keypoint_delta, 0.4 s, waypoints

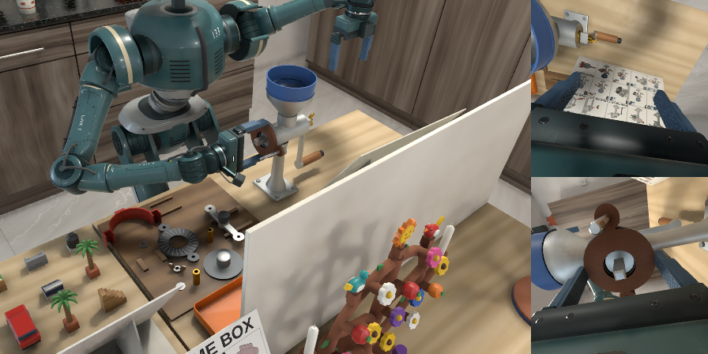R 37 708 1050, 77 0 64, 0 100 -1, 98. L 259 532 1193, 0 100 0, 77 0 64, 110. Base. Camera 1682, 4 62 78, 100 -7 0

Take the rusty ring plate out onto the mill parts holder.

R489501491500508500499492500 L500500500 B500500500
